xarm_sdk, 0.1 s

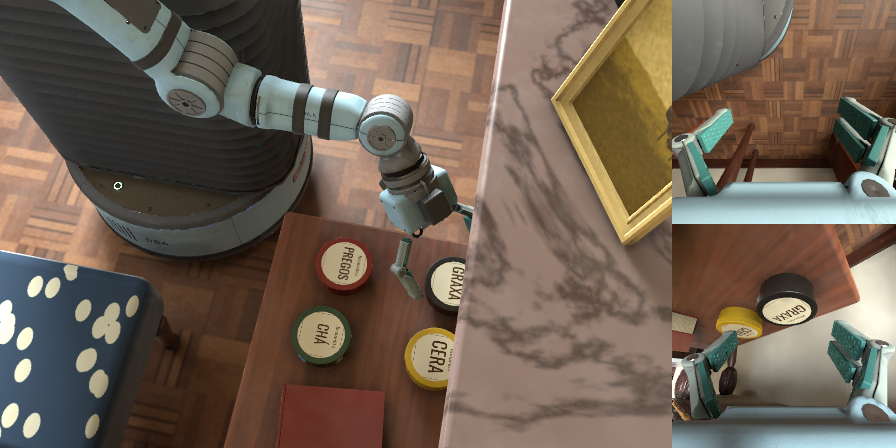R 563 -345 541, 50 -45 -74, 67 74 0, 110. L 266 212 532, 0 0 -100, 0 100 0, 120. Camera 511 -711 1470, -12 39 -91, 98 21 -3
right.set_servo_cartesian([562.5, -345.4, 540.6, -179.8, 42.2, 138.0])
right.set_gripper_position(779)
left.set_servo_cartesian([266.0, 211.9, 531.5, 180.0, 0.0, -180.0])
left.set_gripper_position(850)

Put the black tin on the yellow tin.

right.set_servo_cartesian([564.0, -345.9, 529.4, -179.8, 42.2, 138.0])
